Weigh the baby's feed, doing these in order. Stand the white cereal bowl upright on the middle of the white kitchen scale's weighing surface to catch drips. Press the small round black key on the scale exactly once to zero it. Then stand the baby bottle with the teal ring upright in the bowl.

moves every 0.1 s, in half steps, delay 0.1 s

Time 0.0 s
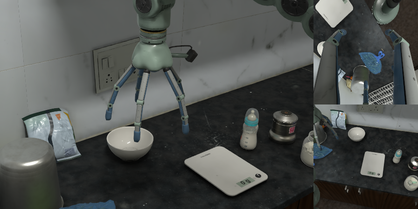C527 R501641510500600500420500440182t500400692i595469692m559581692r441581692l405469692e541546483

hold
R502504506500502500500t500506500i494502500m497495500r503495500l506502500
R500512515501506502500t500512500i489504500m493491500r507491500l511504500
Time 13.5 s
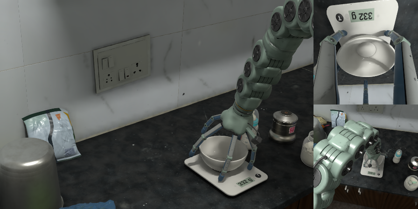C527 R557705571481594529410472532181t500403691i591470692m557578691r444578692l409470692e582585526

R506472492
R512452486
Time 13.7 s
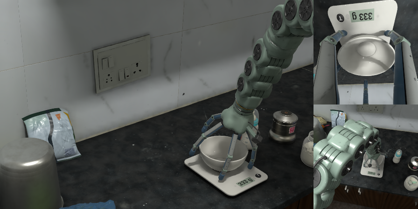C527 R558702571481594529410472532181t500403691i591470692m557578691r444578692l409470692e583582526

R523438478
R547436469494502500500
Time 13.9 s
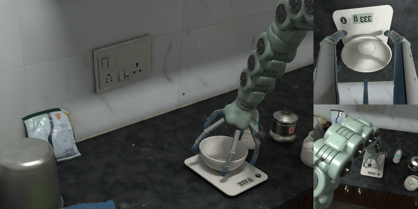C527 R560695568481594530410471532181t500403691i591470692m557578691r444578692l409470692e585575523

R571446459485502500500
R580474467480502502500
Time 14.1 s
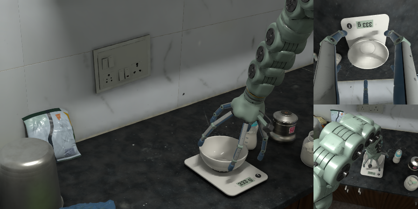C527 R567689563481595526410472534181t500403691i591470691m557578691r444578692l409470692e593569521

R577502478475502501500
R566518483479502500500
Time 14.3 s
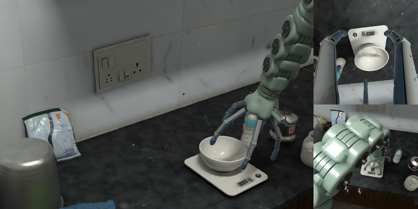C527 R575689560480596518411474537181t500403691i591470691m557578691r444578692l409470692e601568522

R557518486485502500500
R544516486487502500500
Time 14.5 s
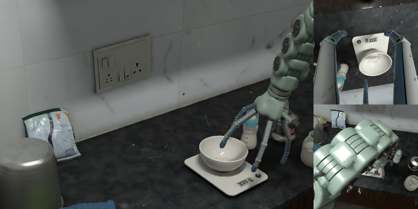C527 R581691558479597513411476539181t500403691i591470691m557578691r444578692l409470692e607569524

R532510494492502500500
R514506498
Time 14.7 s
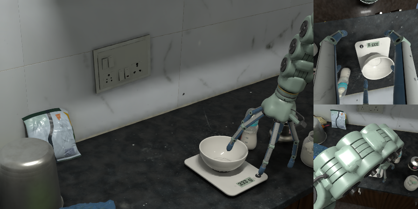C527 R584693557479597510412477541181t500403691i591470691m557578691r444578692l409470692e610570525

hold
R499500498
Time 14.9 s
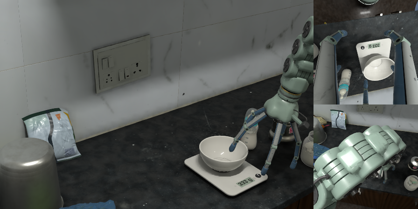C527 R585693557479597510412477541181t500403691i591470691m557578691r444578692l409470692e611571525

hold
hold
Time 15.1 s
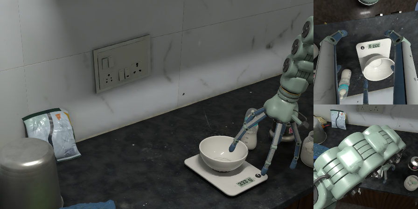C527 R585693557479597510412477541181t500403691i591470691m557578691r444578692l409470692e611571525

hold
hold
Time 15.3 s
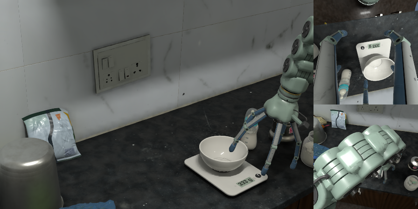C527 R585693557479597510412477541181t500403691i591470691m557578691r444578692l409470692e610571525

hold
hold
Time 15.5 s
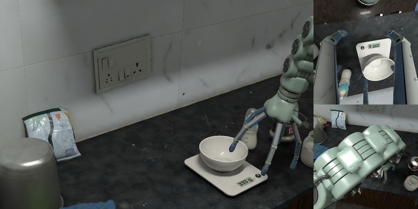C527 R585693557479597510412477541181t500403691i591470691m557578691r444578692l409470692e610571525

hold
hold
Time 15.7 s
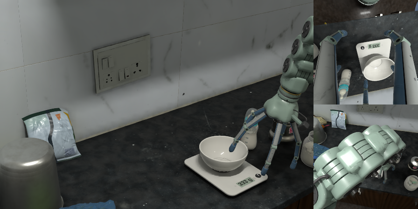C527 R585693557479597510412477541181t500403691i591470691m557578691r444578692l409470692e610571525

hold
hold
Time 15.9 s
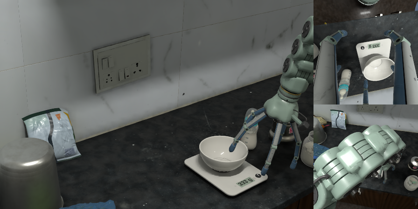C527 R585693557479597510412477541181t500403691i591470691m557578691r444578692l409470692e610571525

hold
hold
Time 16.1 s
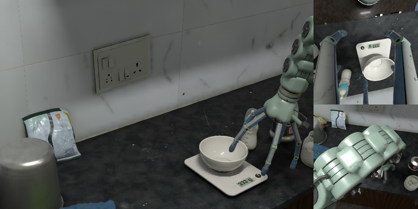C527 R585693557479597510412477541181t500403691i591470691m557578691r444578692l409470692e610571525

hold
hold
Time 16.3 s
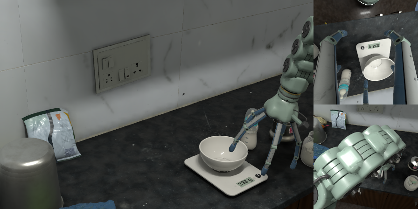C527 R585693557479597510412477541181t500403691i591470691m557578691r444578692l409470692e610571525

hold
hold
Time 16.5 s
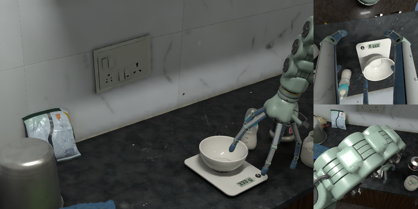C527 R585693557479597510412477541181t500403691i591470691m557578691r444578692l409470692e610571525

hold
hold
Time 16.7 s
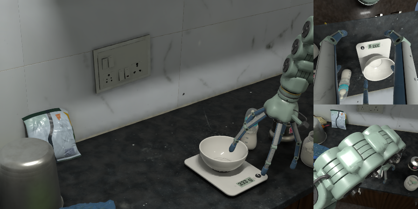C527 R585693557479597510412477541181t500403691i591470691m557578691r444578692l409470692e610571525

hold
hold
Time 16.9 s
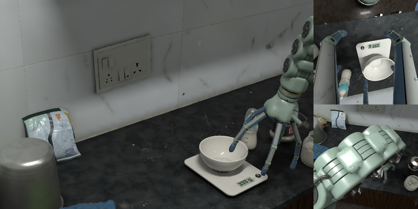C527 R585693557479597510412477541181t500403691i591470691m557578691r444578692l409470692e610571525

hold
hold
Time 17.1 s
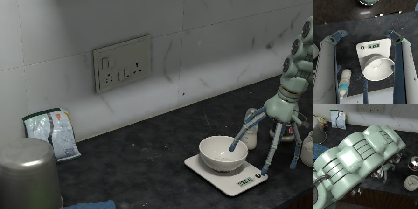C527 R585693557479597510412477541181t500403691i591470691m557578691r444578692l409470692e610571525

hold
hold
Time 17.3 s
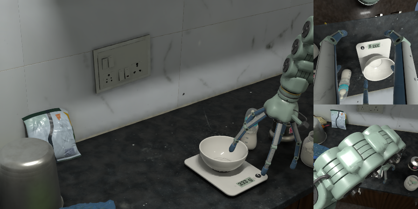C527 R585693557479597510412477541181t500403691i591470691m557578691r444578692l409470692e610571525

hold
hold
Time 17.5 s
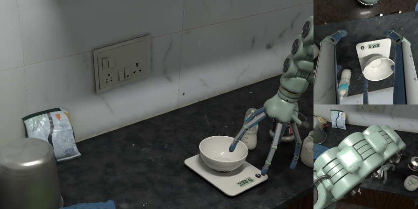C527 R585693557479597510412477541181t500403691i591470691m557578691r444578692l409470692e610571525

hold
hold
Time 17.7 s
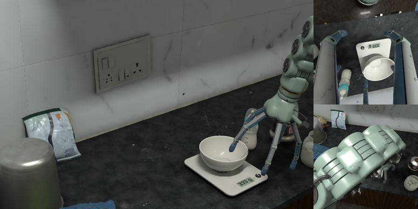C527 R585693557479597510412477541181t500403691i591470691m557578691r444578692l409470692e610571525

Rt500502501i499500500m499499500
Rt500519508i490503505m493491505r507491505l511504505
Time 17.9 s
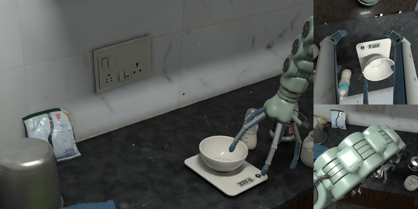C527 R585693557479597510412477541180t500404691i591470692m557578692r444578692l409470692e610571525

Rt500563514i459513512m476467513r521471512l535511512
Rt500602504i435521512m460445512r540444513l565521513
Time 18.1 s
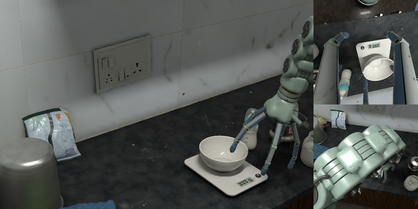C527 R585693557479597510412477541144t500431701i577475698m548566698r451567698l422475698e610571525

Rt500622476i434522506m458443506r546437505l574524505
Rt500595461i459513500m475466501r530459500l548516500
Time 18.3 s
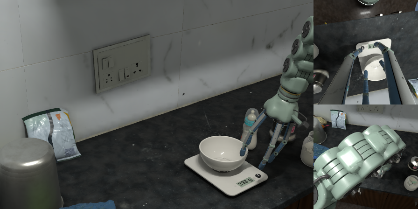C527 R585693557479597510412477541039t500515697i530490705m519526705r482525706l470490706e610571525

Rt500550470i485505500m490486499r511484498l519506498
Rt500509493i493502500m495493499r503496499l505502499
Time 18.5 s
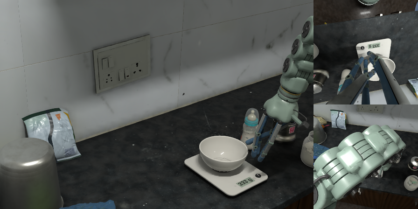C527 R585693557479597510412477541045t500558673i514495704m510513705r494509704l490497704e610571525

Rt500489508i493502496m495493495r503496495l505502495
Rt500472517i491503478m495493478r503495478l505502479
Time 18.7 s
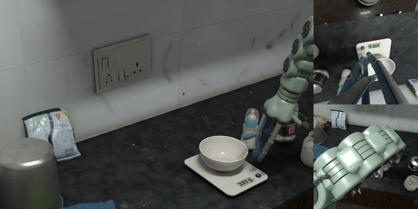C527 R585693557479597510412477541038t500557673i509497704m506508703r495507703l492498703e610571525

Rt500455519i499500451m499499452r500500452l501500452
Rt500453514i507498439m504505439r496506439l494498439
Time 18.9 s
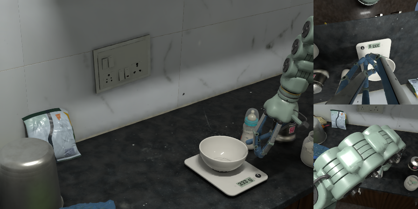C527 R585693557479597510412477541020t500532687i506498681m505506682r496506681l494498681e610571525

Rt500470505i509497453m504506453r495506454l492497457
Rt500467513i506498477m498498471r502498472l494498480
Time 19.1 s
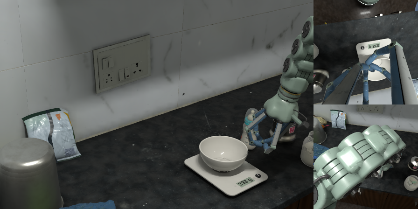C527 R585693557479597510412477541018t500517687i512496641m509512644r491512643l488496642e610570525

Rt500484506i503499492m501502494r499502494l496499495
Rt500495502m501502497r499502497l498499494
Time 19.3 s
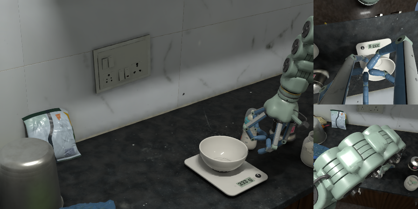C527 R585693557479597510412477541008t500504690i514495634m508511636r492511636l486495638e610571525

R500502500t500496501
R503514501l500500497
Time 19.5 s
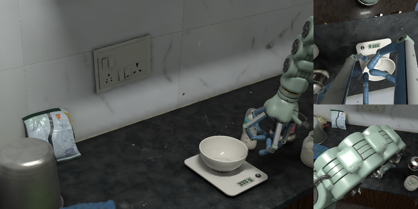C527 R585693557479597510412477541009t500500692i515495633m509513634r491513634l485495633e610571525

R503530501r500500499
R502550499
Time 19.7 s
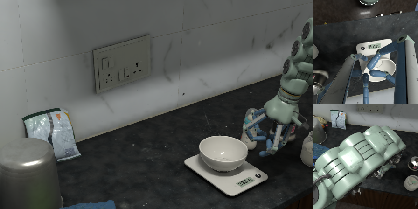C527 R585696557479597509412477541009t500500691i515495633m509513633r491513633l485495633e611573526

R500562500
R500564500
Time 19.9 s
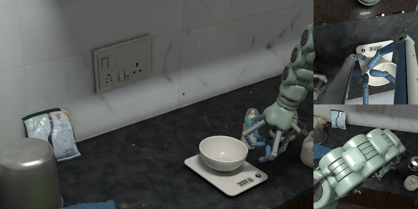C527 R585703557479597509412477541009t500500691i515495633m509513633r491513633l485495633e610579528

R499556503
R499540503
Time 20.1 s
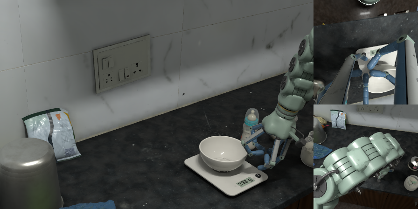C527 R585709557479597509412477541009t500500691i515495633m509513633r491513633l485495633e610585529

R500528500
R500520500
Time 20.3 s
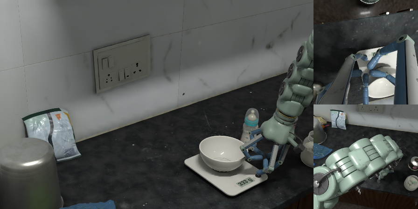C527 R585712557479597509412477541009t500500691i515495633m509513633r491513633l485495633e610588529

R500516500
R500510500
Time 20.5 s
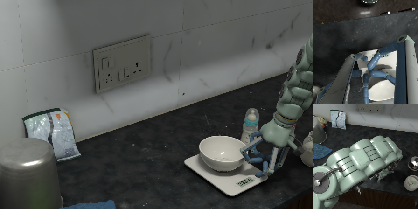C527 R585713557479597510412477541011t500503690i515495633m509513633r491513633l485495633e610589529

R500504500t500497502
R498490501t500495503
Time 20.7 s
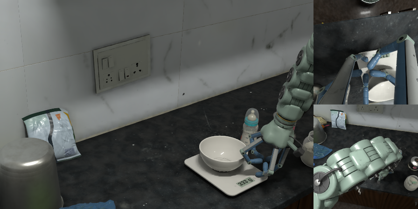C527 R585714557479597510412477541011t500504689i515495633m509513633r491513633l485495633e610589529

R498472501
R498446501t500495503
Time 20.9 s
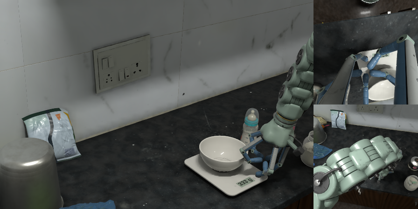C527 R585711557479597510412477541009t500499692i515495633m509513633r491513633l485495633e610587529

R501426502t500500501
R499422504t500501499
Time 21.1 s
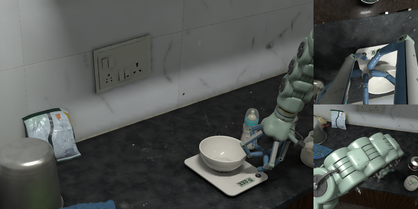C527 R585703557479597510412477541010t500498693i515495633m509513633r491513633l485495633e610580528

R497428505t500502499
R498448501t500501499
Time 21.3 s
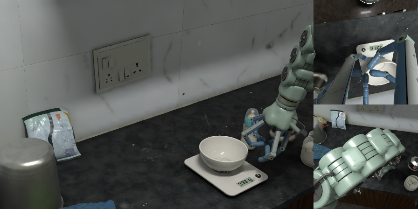C527 R585696558479597511412477541009t500500692i515495633m509513633r491513633l485495633e610573526

R502466499
R503484497
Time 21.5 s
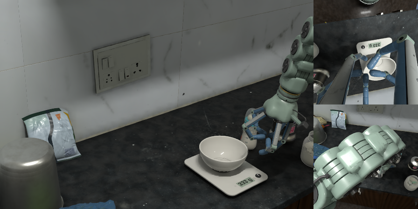C527 R585692558479597511412477541009t500500692i515495633m509513633r491513633l485495633e610571525

R501496497
hold
